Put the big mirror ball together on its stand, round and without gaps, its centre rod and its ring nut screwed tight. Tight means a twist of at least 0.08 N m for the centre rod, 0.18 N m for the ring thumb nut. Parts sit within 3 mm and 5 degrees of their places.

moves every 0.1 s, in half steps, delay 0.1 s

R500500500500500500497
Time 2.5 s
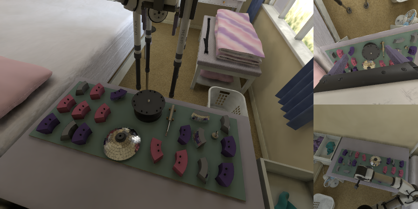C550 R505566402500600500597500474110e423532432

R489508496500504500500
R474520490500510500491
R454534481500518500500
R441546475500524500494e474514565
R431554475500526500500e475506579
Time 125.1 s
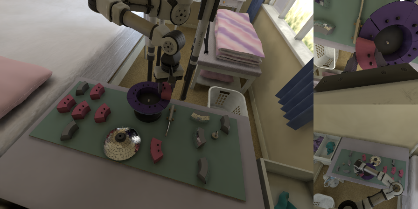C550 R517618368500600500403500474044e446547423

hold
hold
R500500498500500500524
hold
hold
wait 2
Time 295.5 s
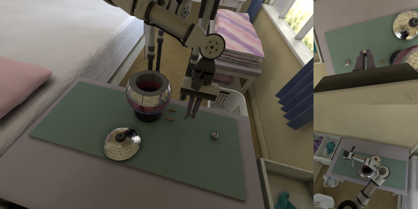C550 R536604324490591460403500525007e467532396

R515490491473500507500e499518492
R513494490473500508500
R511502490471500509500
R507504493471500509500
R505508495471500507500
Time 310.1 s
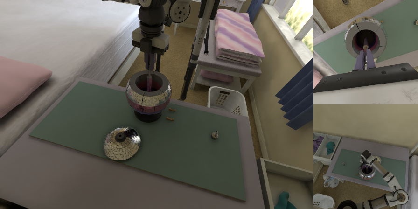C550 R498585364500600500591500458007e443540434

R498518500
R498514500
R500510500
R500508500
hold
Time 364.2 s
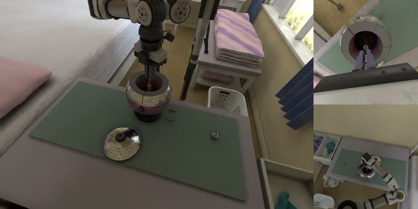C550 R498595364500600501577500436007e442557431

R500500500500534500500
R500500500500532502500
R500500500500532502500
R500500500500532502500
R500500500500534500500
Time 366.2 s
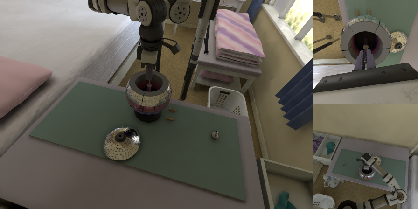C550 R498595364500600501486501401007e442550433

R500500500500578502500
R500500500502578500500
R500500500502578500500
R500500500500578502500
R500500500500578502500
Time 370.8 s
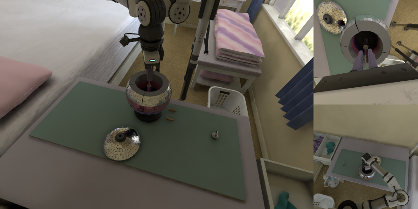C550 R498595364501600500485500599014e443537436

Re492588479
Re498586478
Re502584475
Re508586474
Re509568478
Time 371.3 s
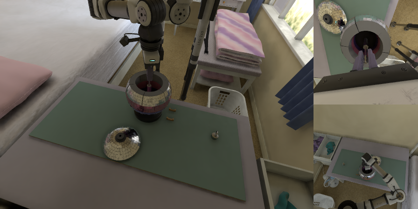C550 R498595364501600500485500599014e442559431

hold
hold
hold
hold
hold
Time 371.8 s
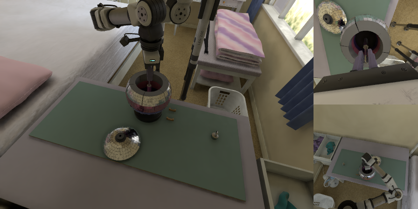C550 R498595364500600500485500599014e443568428

R500500500500496500500
R500500500500476500500
R500500500500456500500
R500500500500444500500
R500500500500440500500
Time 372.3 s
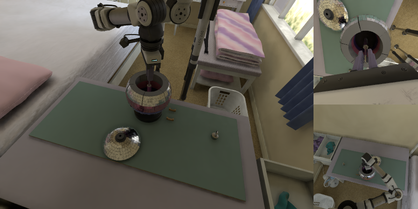C550 R498595364500600500470500595014e443568428

R500500500500440498500
R500500500500440498500
R500500500500440500500
R502500500500440500500
R502500500500440500500
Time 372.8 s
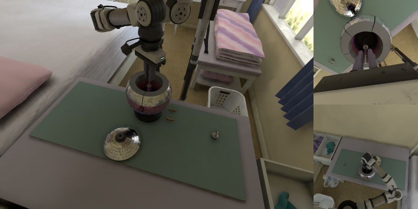C550 R498595364501600501426500568014e443569428

R500500500500440498500
R500500500500440500500
R500500502500440500500
R500500500500440500500
R500500500500440498500
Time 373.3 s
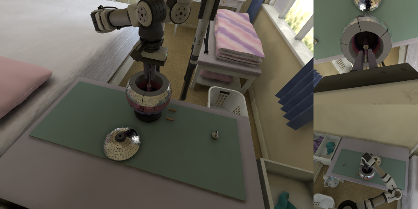C550 R498595364500600501402500522014e443570427

R500500500500440500500
R500500500500440500500
R500500500500442500500
R498500500502442498500
R500500500500440500500
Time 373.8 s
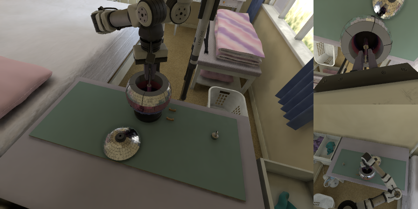C550 R498595364500600501405501470014e443571427

R500500500500440500500
R500500500500440500500
R500500500500440498500
R500500500500440500500
R500500500500440500500
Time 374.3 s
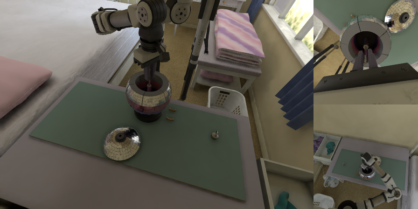C550 R498595364500600502433501426014e444571426

R500500500500440500500
R500500500500442498500
R498500500500442500500
R498500500502440500500
R500500500502440500500
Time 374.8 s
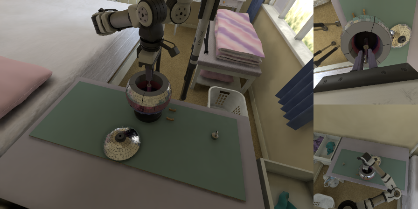C550 R498595364500600501478501402014e444572426

R500502500500444500500
R500500500500464500500
R500500500
R500500500500498500500
hold
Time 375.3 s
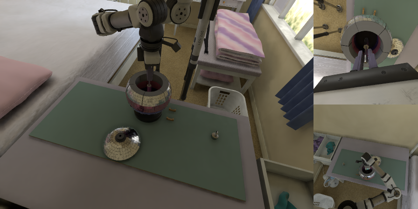C550 R498595364499600502515502401014e444572425

R500500500
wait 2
R500500500500500500494
hold
R500500500500500500494
R500500500500500500497
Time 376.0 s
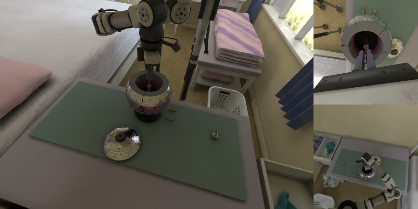C550 R498595364499600502515502401008e444572425

hold
R500500500500500500497
R500500500500500500497
R500500500500500500497
R500500500502500500497
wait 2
R500500500500500500500
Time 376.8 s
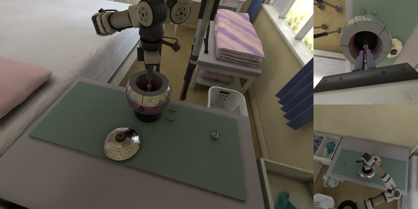C550 R498595364499600501515501401007e444572426

hold
hold
R500500500500500500500
hold
hold
hold
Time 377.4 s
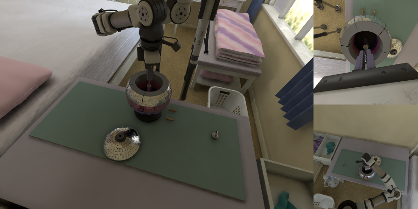C550 R498595364499600500515500401007e444573426

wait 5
R500500500500516500500
R500500500500546500500
R500500500500570500500
R500500500500580500500
R500500500500580502500
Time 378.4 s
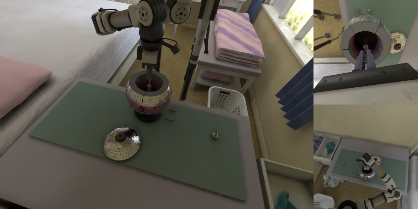C550 R498595364499600500489500401007e444572426

R500500500500580502500
R500500500500580502500
R500500500500580500500
R500500500500580502500
R500500500500580502500
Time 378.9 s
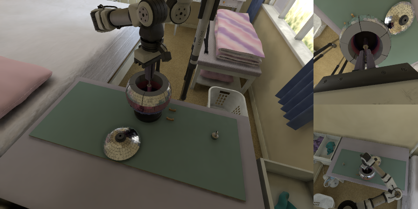C550 R498595364499600501427500431007e443569427

R500500500500580502500
R500500500500580502500
R500500500500580502500
R500500500500580502500
R500500500500580502500
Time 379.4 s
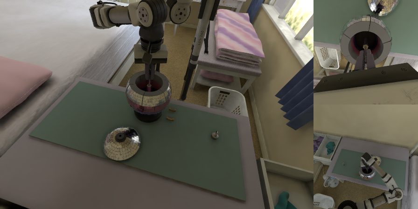C550 R498595364499600502400500494007e443565428

R500500500500580502500
R500500500500580502500
R500500500500580502500
R500500500500580502500
R500500500500580502500
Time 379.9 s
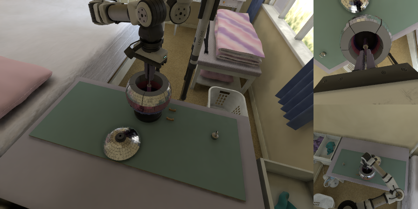C550 R498595364500600502420499560007e442562429

R500500500501580504500
R500500500503580504500
R500500500502580502500
R500500500502580502500
R500500500502580502500
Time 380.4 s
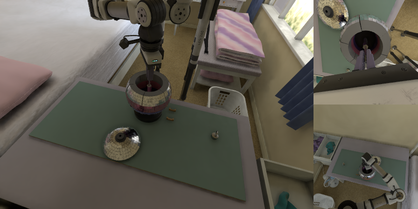C550 R498595364501600501477499597007e442557431

R500500500502580502500
R500500500502580502500
R500500500502564502500
R500500500502534502500
hold
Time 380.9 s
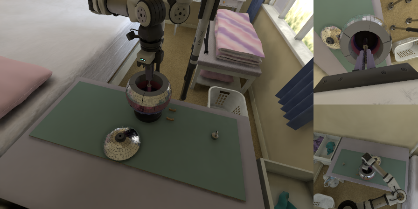C550 R498596364501600501542499591007e441552433

hold
R500500500500500500507
hold
hold
hold
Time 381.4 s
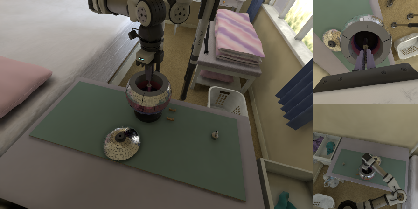C550 R498596364501600500546500589007e441551433

hold
hold
hold
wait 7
R500500500500486500500
R500500500500462500500
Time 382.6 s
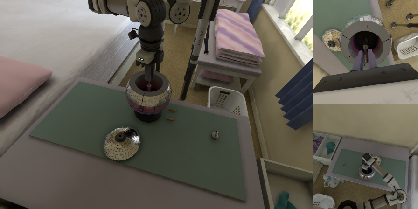C550 R498596364501600501546499589014e442551433

R500500500500442500500
R500500500500434500500
R500500500500432498500
R500500500500434498500
R500500500500434500500
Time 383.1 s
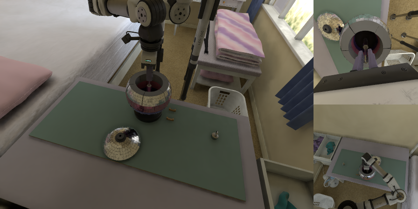C550 R498595364501600501502499600014e442554432

R500500500500434500500
R500500500500434500500
R500500500500434500500
R500500502500432500500
R500500502500432500500
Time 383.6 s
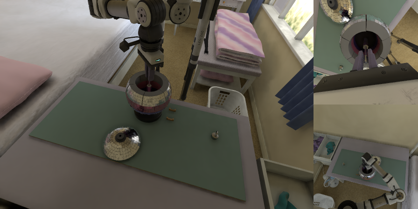C550 R498595363501600501447499585014e442556431

R500500500500434498500
R500500500500434498500
R500500500500434500500
R500500500500434500500
R500500500500434500500
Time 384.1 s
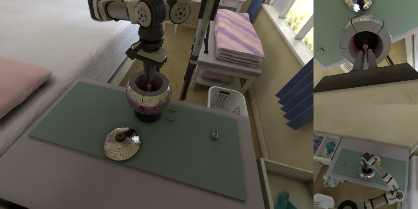C550 R498595364500600502409500541014e442559430

R498502500500434500500
R500500500500434500500
R500500498500434500500
R500500498500434500500
R500500500502434498500
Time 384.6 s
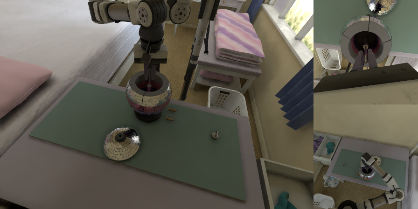C550 R498595364499600502401500485014e442561429

R500500500502434498500
R500500500500432500500
R500500500500432500500
R500500500500434500500
R500500500500434498500
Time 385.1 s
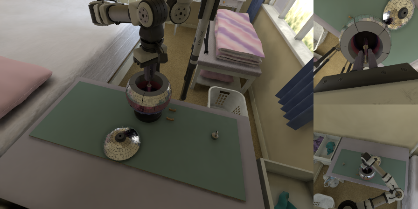C550 R498595364499600502426501432014e442563428

R500500502500448498500
R500500502500472500500
hold
hold
hold
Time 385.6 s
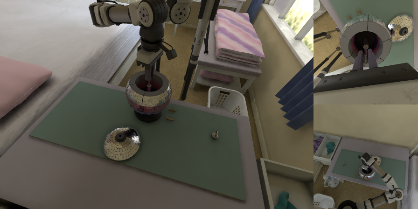C550 R498595364499600501454501411014e442564428

R498500500
hold
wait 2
R500500498500500500494
hold
R500500500500500500494
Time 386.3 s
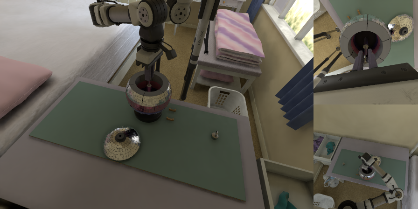C550 R498595364499600501454501411014e442564428

hold
R500500500500500500497
hold
hold
hold
R500500500500500500497
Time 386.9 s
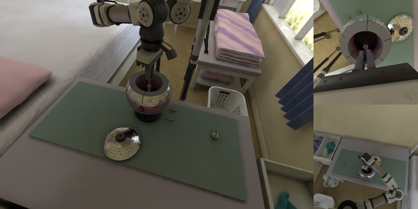C550 R498595364499600501454500411007e442564428

hold
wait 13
R500500500500518500500
R500500500500550500500
R500500500500576500500
R500500500500584500500
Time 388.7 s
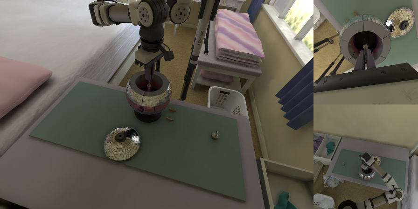C550 R498595364499600501436500423007e442563429

R500500500500586500500
R500500500500586500500
R500500500500586502500
R500500500500586502500
R500500500500586502500
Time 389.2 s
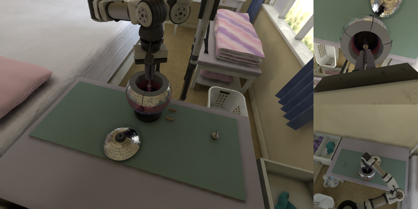C550 R498596364500600502401500487007e442559430

R500500500500586500500
R500500500500586502500
R500500500500586502500
R500500500500586502500
R500500500500586502500
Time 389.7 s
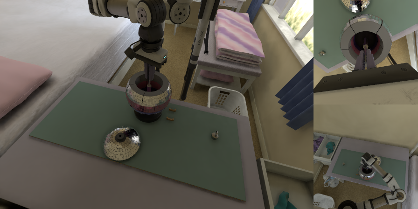C550 R498596364501600502419500558007e442554432

R500500500500586502500
R500500500500584502500
R500500500500584502500
R500500500500586502500
R500500500502586502500
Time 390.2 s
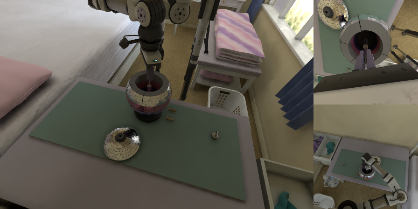C550 R498596364501600501479500598007e442548434

R500500500502586502500
R500500500502586502500
R500500500500568502500
R500500500502536502500
hold
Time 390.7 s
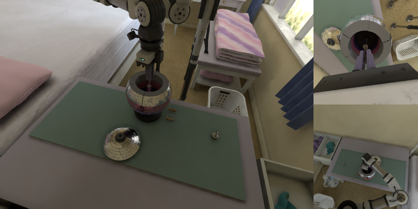C550 R498596364501600500545500589007e443542435

hold
R500500500500500500507
hold
hold
hold
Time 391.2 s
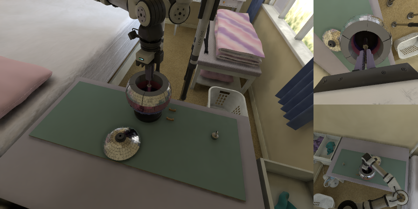C550 R498596363501600500546500589007e443541436

hold
hold
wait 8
R500500500500486500500
R500500500500462500500
R500500500500442500500
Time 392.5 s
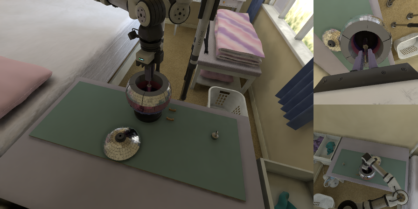C550 R498596364501600500544499590014e443541435

R500500500500434500500
R500500500500432498500
R500500500500434498500
R500500500500434500500
R500500500500434500500
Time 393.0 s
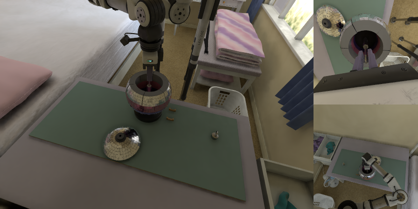C550 R498596363502600501491499600014e442545434

R500500502500434500500
R498500502500434500500
R500500500500434500500
R500502498500434500500
R500502500500432500500
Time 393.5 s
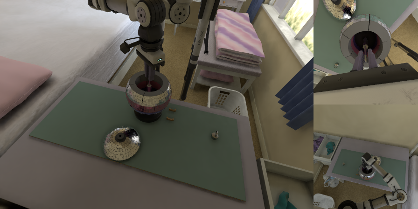C550 R498595364501600502438499578014e442549433

R500500502500432500500
R500500502500434498500
R500500500502434498500
R500500500502434500500
R500500500500434500500
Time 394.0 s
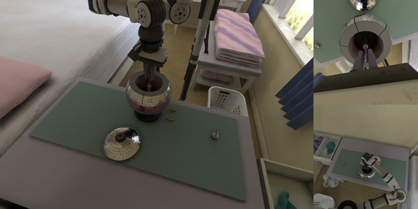C550 R498596364501600503405500531014e442552432

R500500500500434500500
R500500500500434498500
R500500498500434498500
R500500500500434500500
R500500500500434500500
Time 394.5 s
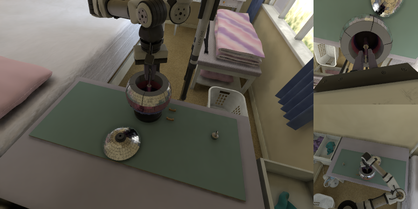C550 R498596364500600503404501474014e442555431

R500500500500434500500
R500500500500434498500
R500500500500432498500
R500500500500432500500
R500500500500448500500
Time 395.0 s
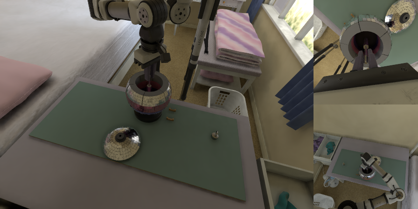C550 R498596364499600502434501425014e442558430

R500500500500472500500
hold
hold
hold
hold
hold
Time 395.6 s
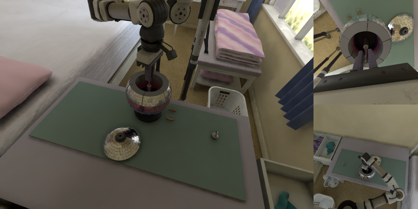C550 R498596364499600502454501411014e442559430

hold
R500500500500500500494
hold
R500500500500500500494
hold
hold
R500500500500500500497
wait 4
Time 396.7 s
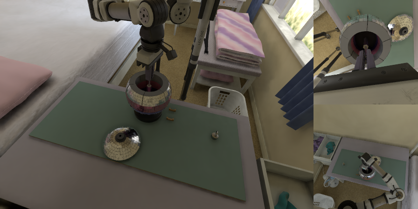C550 R498596364498600501454501411008e442559430

R500500502502500500497
hold
hold
R500500500500500500500
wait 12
R500500500500518500500
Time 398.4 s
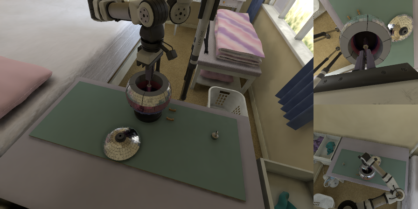C550 R498596364498600501454500411007e442559430

R500500500500550500500
R500500500500576500500
R500500500500586500500
R500500500500586502500
R498500500500586502500
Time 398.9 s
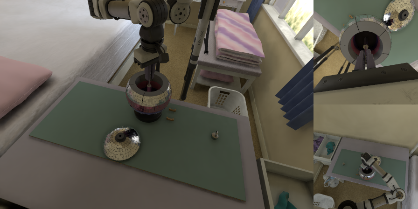C550 R498596364499600502420500439007e442556430

R498500500500586502500
R500500500500586502500
R500500500500586502500
R500500500500586502500
R498500500500586502500
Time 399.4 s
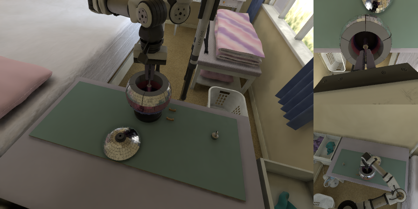C550 R498596364500600503400500510007e442551432

R498500500500584502500
R500500502500574502500
R500500502501554504500
R500500502501536504500
R500500500501528504500
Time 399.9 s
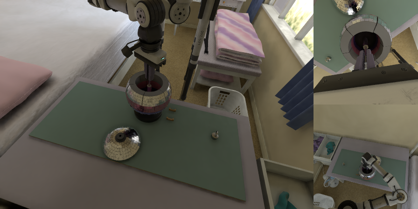C550 R498596364501600502427500568008e442546434

R500500500500528502500
R500500500502528502500
R500500500502528502500
R500500500500528502500
R500500500500528502500
